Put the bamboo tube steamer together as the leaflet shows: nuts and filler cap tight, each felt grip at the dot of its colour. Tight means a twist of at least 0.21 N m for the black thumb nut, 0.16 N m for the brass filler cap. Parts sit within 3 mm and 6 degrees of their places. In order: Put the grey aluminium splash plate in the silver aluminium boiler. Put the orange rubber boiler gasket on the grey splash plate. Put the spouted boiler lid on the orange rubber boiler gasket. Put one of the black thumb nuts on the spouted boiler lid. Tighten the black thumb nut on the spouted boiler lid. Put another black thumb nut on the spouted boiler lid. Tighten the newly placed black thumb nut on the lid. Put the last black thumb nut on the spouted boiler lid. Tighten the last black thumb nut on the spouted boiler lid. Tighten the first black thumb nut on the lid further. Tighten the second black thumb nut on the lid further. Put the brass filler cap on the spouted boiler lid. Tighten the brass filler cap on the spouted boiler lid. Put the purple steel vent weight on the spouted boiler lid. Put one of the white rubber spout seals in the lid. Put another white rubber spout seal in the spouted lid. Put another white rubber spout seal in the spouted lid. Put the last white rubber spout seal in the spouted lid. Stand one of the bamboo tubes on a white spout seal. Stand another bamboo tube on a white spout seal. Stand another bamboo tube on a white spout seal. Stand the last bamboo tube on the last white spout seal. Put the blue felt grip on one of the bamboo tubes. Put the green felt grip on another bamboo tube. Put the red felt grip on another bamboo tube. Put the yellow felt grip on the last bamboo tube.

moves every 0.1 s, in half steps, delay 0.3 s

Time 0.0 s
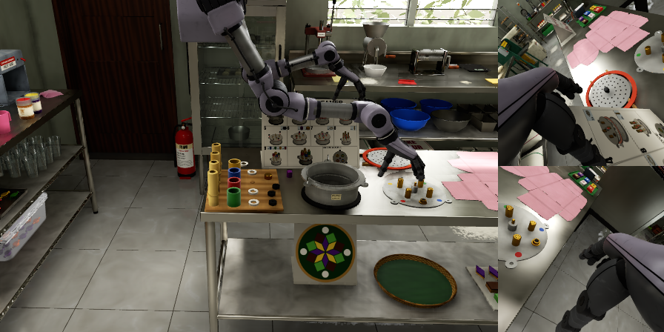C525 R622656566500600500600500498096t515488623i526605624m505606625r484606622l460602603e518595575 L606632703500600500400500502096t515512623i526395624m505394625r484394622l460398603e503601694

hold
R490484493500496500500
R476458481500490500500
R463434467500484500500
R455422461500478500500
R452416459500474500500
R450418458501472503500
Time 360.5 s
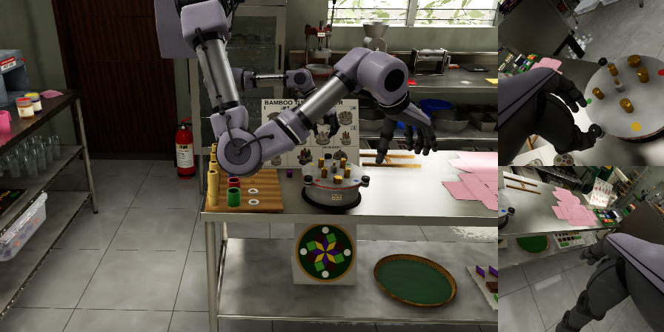C525 R584598476500600500583500555096t515488623i526605624m505606625r484606622l460602603e495591457 L570648639501600500413501550040t514481624i523426626m505426625r489460566l473462560e469597651

L482524509500514500500
L464546517500528500500
L455554521500536500500
L460550520500536500500
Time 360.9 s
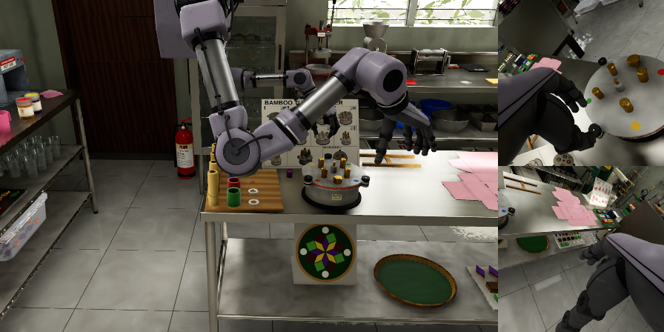C525 R584598476500600500584500555096t515488623i526605624m505606625r484606622l460602603e495591457 L570649639501600500414501551040t514481624i523426626m505426625r489460566l473462560e469596652

L463550519500538500500
L463548519499538502500
L465546520499538502500
L466544518500538500500
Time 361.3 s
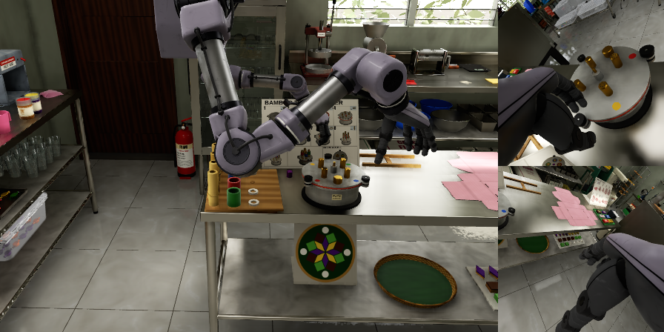C525 R584598476500600500584500555096t515488623i526605624m505606625r484606622l460602603e495591457 L562658643501600500427501568040t514481624i523426626m505426625r489460566l473462560e467593656

L466542514500536500500
L463544514502536501500
L460550515502538501500
L461552518500536500500
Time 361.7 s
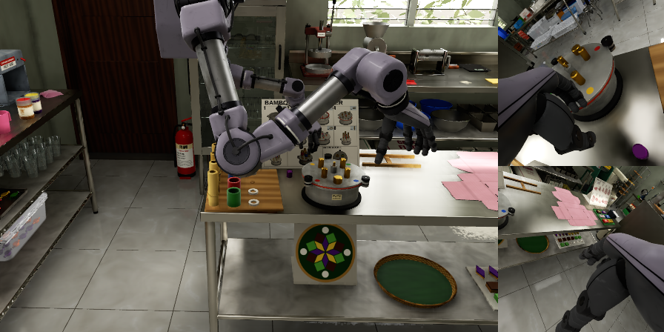C525 R584598476500600500584500555096t515488623i526605624m505606625r484606622l460602603e495591457 L554669647501600500451501587040t514481624i523426626m505426625r489460566l473462560e470592659

L460552520499532502500
L461546518501526503500
L475528509502516501500
L491510504
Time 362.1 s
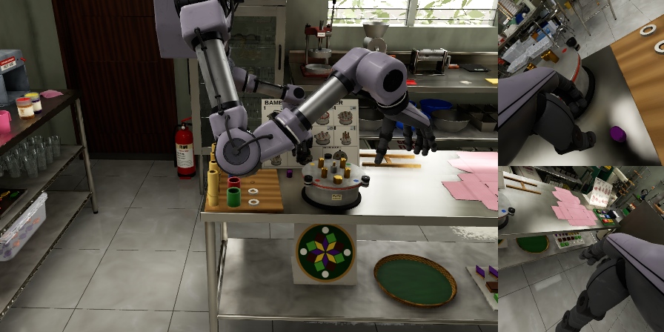C525 R584598476500600500584500555096t515488623i526605624m505606625r484606622l460602603e495591457 L546680650501600499475501597040t514481624i523426626m505426625r489460566l473462560e475594656

hold
hold
L500518500
L500536500
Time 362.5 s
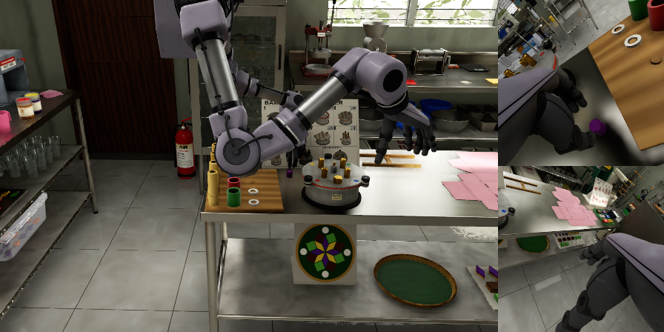C525 R584598476500600500584500555096t515488623i526605624m505606625r484606622l460602603e495591457 L541685652500600500485500599040t514481624i523426626m505426625r489460566l473462560e476595655

L498542499
L498536499
L499532502
L500526500
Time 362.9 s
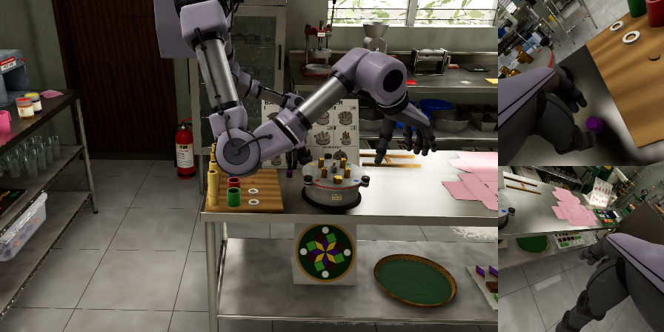C525 R584598476500600500584500555096t515488623i526605624m505606625r484606622l460602603e495591457 L541690652500600500485500599040t514481624i523426626m505426625r489460566l473462560e480596652

L500514500
hold
hold
hold
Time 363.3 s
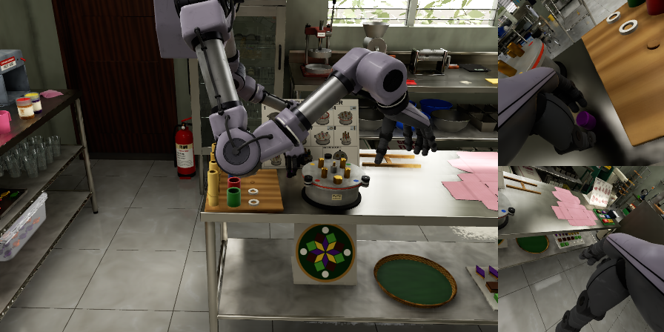C525 R584598476500600500584500555096t515488623i526605624m505606625r484606622l460602603e495591457 L541696652500600500485500599040t514481624i523426626m505426625r489460566l473462560e485597650

L501498498t501497500i500504499m500503500
Lt501493500i499508499m500506500
L503498499t500490500i499511500m500509500
Li499507500
Lt500493499i500502500m500503500l500500499
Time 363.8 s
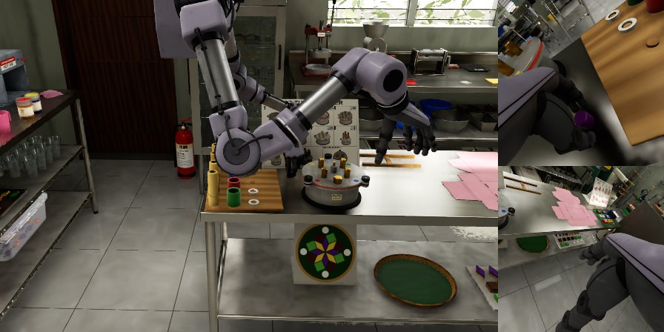C525 R584598476500600500584500555096t515488623i526605624m505606625r484606622l460602603e495591457 L541696652500600500485500599037t515480624i523428625m505427625r489460566l473462560e485597650

Lt502483495i499507497m500508497r500500497l500500497
Lt503475491i499512496m500512495
L500498500t502482494i499511497m500509497r500500497
L500486500r500500497l500500498
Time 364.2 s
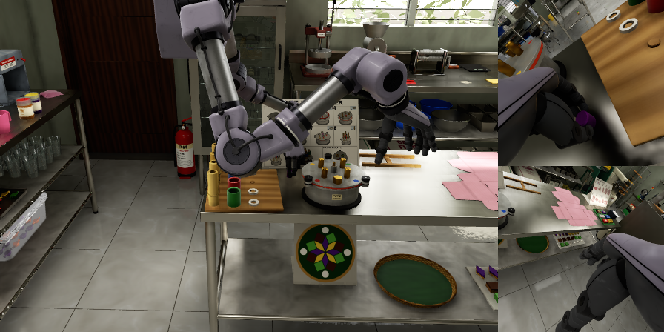C525 R584598476500600500584500555096t515488623i526605624m505606625r484606622l460602603e495591457 L541696652500600500485500599020t515470624i522435625m505435625r489460566l473462559e485597650

L500470500t501484495l500500498
L501456503t501485495i499510497r500500497l500500498
L502446501m500507497r500499497l500500498
L505430496t502483494m500508497l500499498
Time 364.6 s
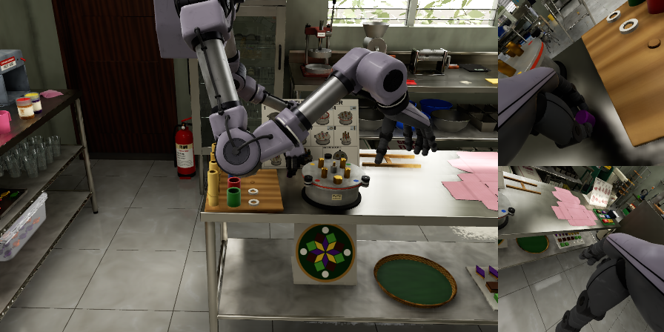C525 R584598476500600500584500555096t515488623i526605624m505606625r484606622l460602603e495591457 L541694652500600500485500599016t515468623i522436625m505437624r489460561l473462556e482597651

L508418489t502482494i499511497r500499498l500499498
L517410480t502480493i499512496m500510496r500499498l500499498
L527408469t502481493l500499498
L538418457t502482494r500499499
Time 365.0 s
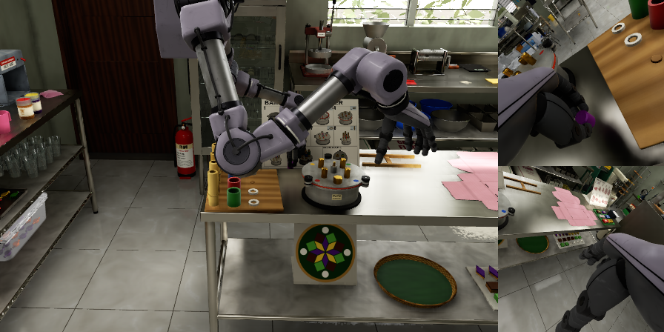C525 R584598476500600500584500555096t515488623i526605624m505606625r484606622l460602603e495591457 L542681652500600501485499599016t515468623i522436625m505437624r488459558l473462553e473593658

L547432446i499511497m500509497r500499499l500499499
L558450433i499510497
L567462424t502483494m500508497
L569472421t502484495
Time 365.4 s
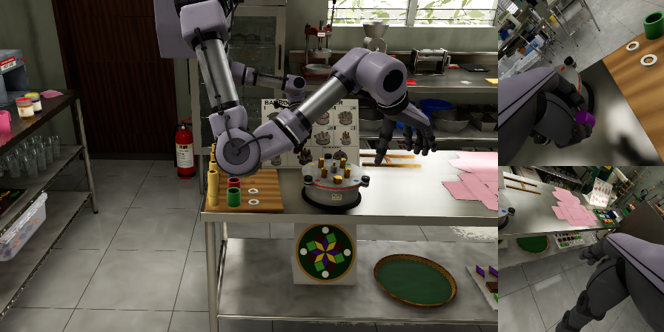C525 R584598476500600500584500555096t515488623i526605624m505606625r484606622l460602603e495591457 L548663645500600501485499599016t514468623i522437625m505437624r488458556l472460551e472592660

L570474419t502485495i499509497
L568480423m500507497
L567484424
L560496434t502486496
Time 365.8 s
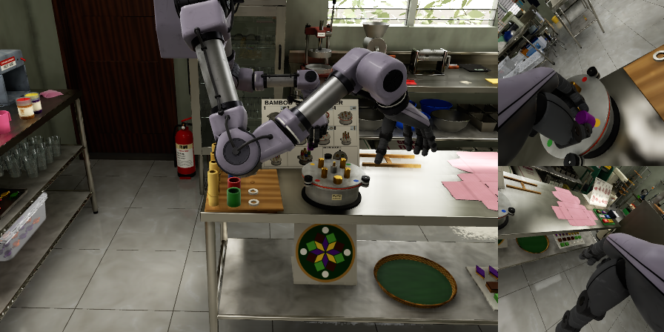C525 R584598476500600500584500555096t515488623i526605624m505606625r484606622l460602603e495591457 L560656631500600500485500599016t514468623i522437625m505437625r488457556l472460551e480598649

L549508446
L528524467
L513530484
L505522496
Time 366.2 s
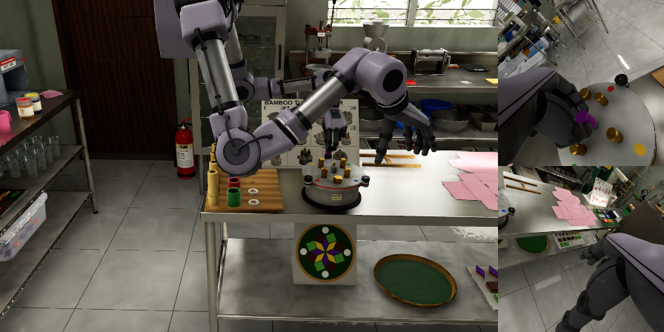C525 R584598476500600500584500555096t515488623i526605624m505606625r484606622l460602603e495591457 L574653616500600500485500599016t515468624i522437625m505437625r488457556l472460551e494602631

L500508500500500500500
hold
hold
hold
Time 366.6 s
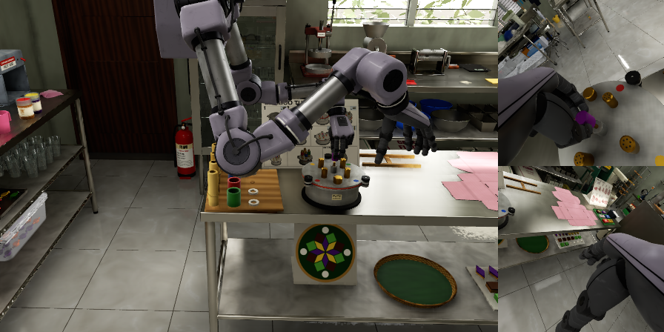C525 R584598476500600500584500555096t515488623i526605624m505606625r484606622l460602603e495591457 L578658611500600500485500599017t515469624i522437625m505438624r488457556l472460551e499602625

L499502502
L499506502
L499508502
L500508500
L500510500
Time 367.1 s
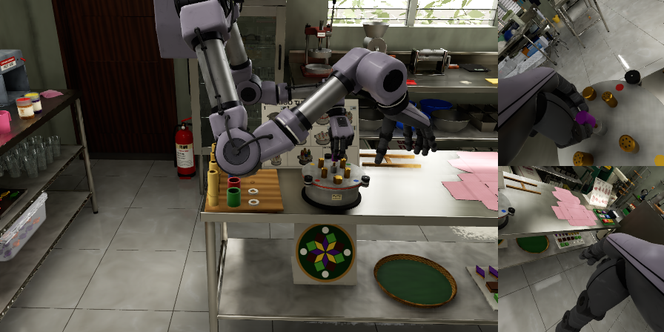C525 R584598476500600500584500555096t515488623i526605624m505606625r484606622l460602603e495591457 L578659612500600500485500599017t515469624i522437625m505438624r488457556l472460551e499602625

L500512500
L500510500
L500510500
L500510500
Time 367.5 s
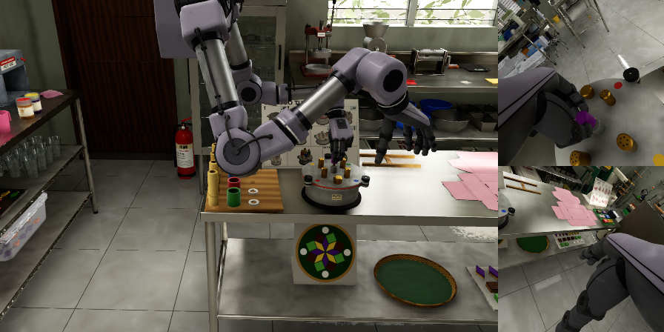C525 R584598476500600500584500555096t515488623i526605624m505606625r484606622l460602603e495591457 L578661612500600500485500599017t515469624i522437625m505438624r488457556l472460551e499602625

L500510500
L500510500
L500508500
L500504500
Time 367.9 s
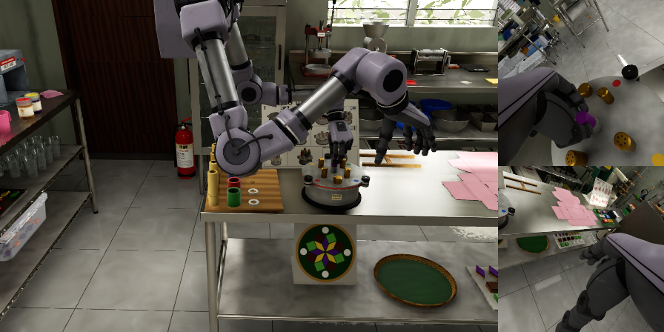C525 R584598476500600500584500555096t515488623i526605624m505606625r484606622l460602603e495591457 L578663612500600500485500599017t515469624i522437625m505438624r488457556l472460551e499602625

hold
Lt502484495
hold
L500500500
hold
hold
L500500500
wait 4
Lt501489497i500506499m500505499
L500502500t500497499i500502499m500501499
Lt500501500i500499500m500499500
L500504500
Lt500501500i500499500m500499500
Li500499500m500499500
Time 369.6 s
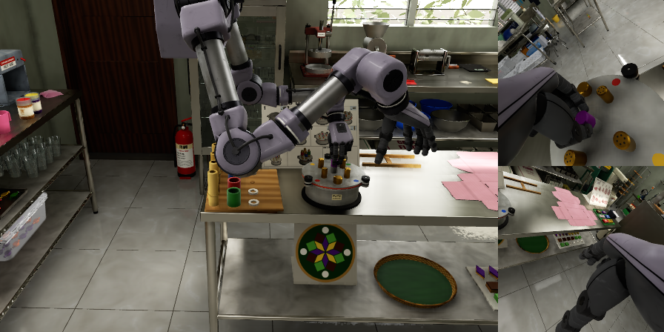C525 R584598476500600500584500555096t515488623i526605624m505606625r484606622l460602603e495591457 L578664612500600500485500599018t515470624i522437625m505437624r488457556l472460551e500602625

Lt500503500i500497500m500497500
Lt500507500i501493500m500492500r500501503l500501503
Lr500502506l500501504
Lr500503507l500501504
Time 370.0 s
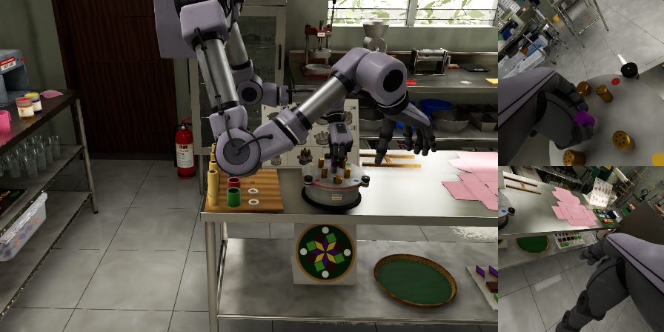C525 R584598476500600500584500555096t515488623i526605624m505606625r484606622l460602603e495591457 L578665612500600500485500599021t515471624i522435625m505436624r488457556l472460551e500602624

Lr500502506l500501505
Lm500500501r500500504
Lr500500503l500501503
L500498500l500501502
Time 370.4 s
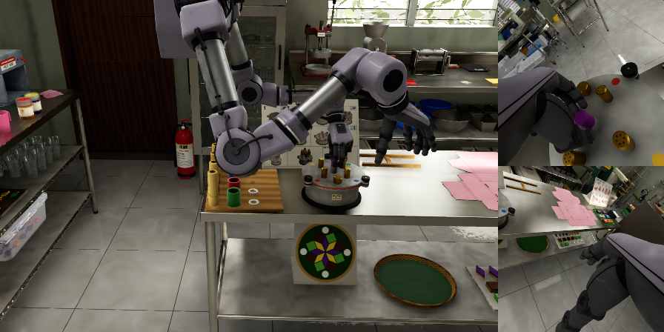C525 R584598476500600500584500555096t515488623i526605624m505606625r484606622l460602603e495591457 L578665612500600500485500599035t514478624i523428625m505428624r489460562l473461555e500602624

L500494500
L500482500
L499470502
L499460502
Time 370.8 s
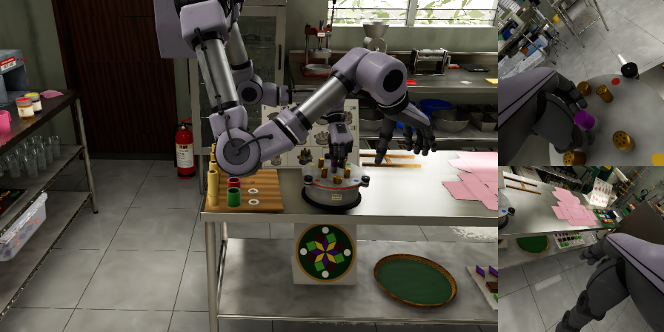C525 R584598476500600500584500555096t515488623i526605624m505606625r484606622l460602603e495591457 L578664611500600500485500599035t514478624i523428625m505428625r489460566l473462559e500602625

L499456502
L500448500
L500448500
L500468500
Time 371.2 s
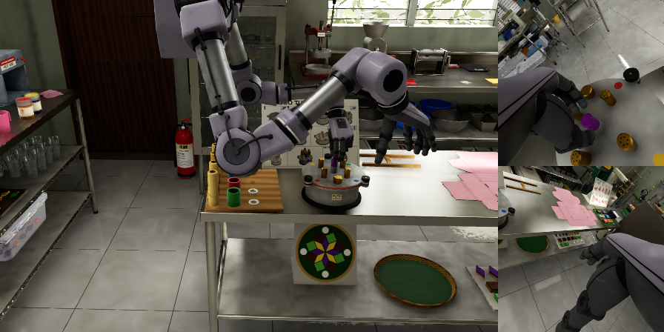C525 R584598476500600500584500555096t515488623i526605624m505606625r484606622l460602603e495591457 L578658612500600500485500599035t514478624i523428625m505428625r489460566l473463559e498602626

L500488500
hold
hold
Lt500501501i500499501
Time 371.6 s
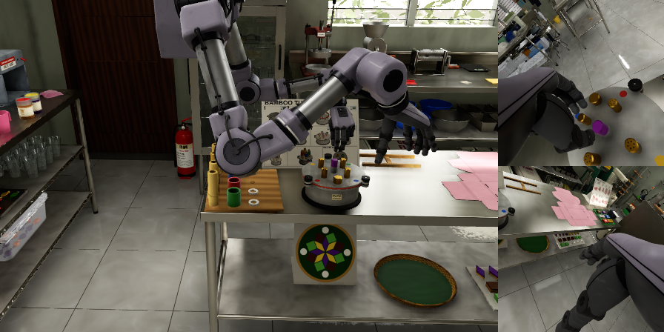C525 R584598476500600500584500555096t515488623i526605624m505606625r484606622l460602603e495591457 L578649612500600500485500599035t514478624i523428625m505428625r489460566l473463559e498602627

Lt500505502i500494502m500505497
Lt500515502i501483502m500518485
Lt501525500i502477501m500528465
Lt501528498i502478499m500522458
Lt501520497i502483497m500508469
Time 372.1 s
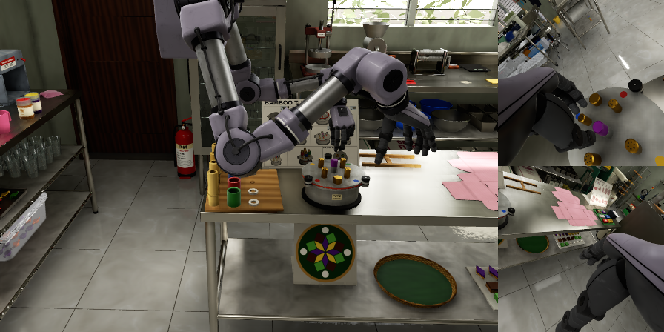C525 R584598476500600500584500555096t515488623i526605624m505606625r484606622l460602603e495591457 L578649612500600500485500599041t514484626i523421627m505435621r489460566l473463559e498602627

Lm500500484
Lt500503499m500500493
hold
L493504501t500499501i500502501
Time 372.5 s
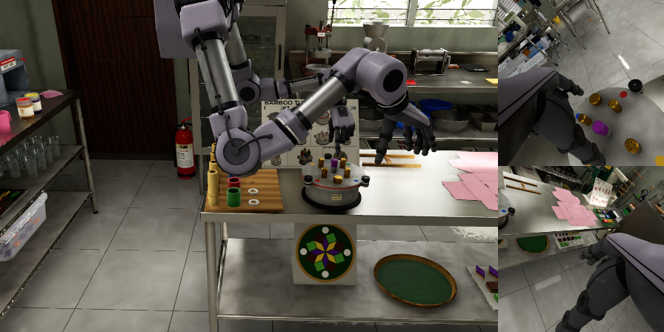C525 R584598476500600500584500555096t515488623i526605624m505606625r484606622l460602603e495591457 L578649612500600500485500599070t515511623i526397625m505455578r489460566l473463559e498602627

L468516501t500495501i500506501
L440530502t500492501i499509501
L418544502t500489501i499510500
L411548501t500488501i499510498
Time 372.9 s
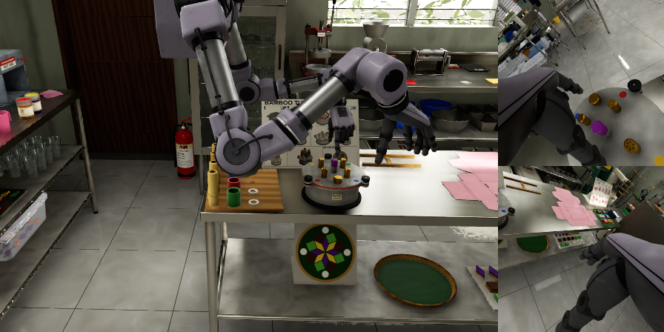C525 R584598476500600500584500555096t515488623i526605624m505606625r484606622l460602603e495591457 L575650612500600500485500599069t515511623i526398626m505456575r489460566l473463559e495603628

L405552500i499510493
L404550502i499510489
L406550502t499499496i499510486
L405550504t500496492i500504493
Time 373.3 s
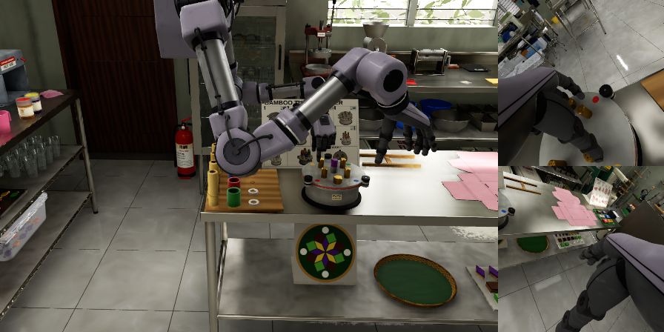C525 R584598476500600500584500555096t515488623i526605624m505606625r484606622l460602603e495591457 L557660612500600500485500599047t516496626i524413624m505456575r489460566l473463559e477604629

L405548500t500492488i500503495
L406548498t500491486
L405550500t500492498i500506497m500500499l500500499
L406552502t500502501i500500499l500499500
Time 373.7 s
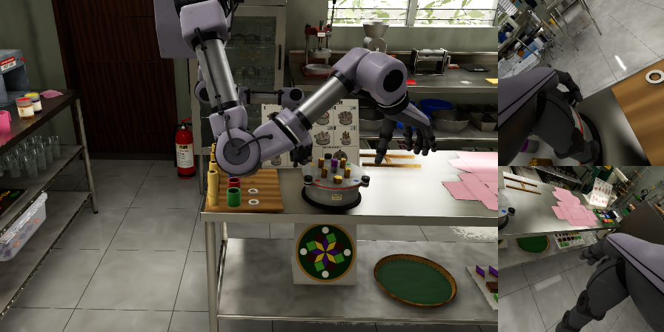C525 R584598476500600500584500555096t515488623i526605624m505606625r484606622l460602603e495591457 L540669612500600500485500599038t515492621i524421612m505456575r489460566l473463559e464603631

L408552503t500499497i500499500l500500501
L411552501t500500494l500500501
L423544500m500500501
L439534500
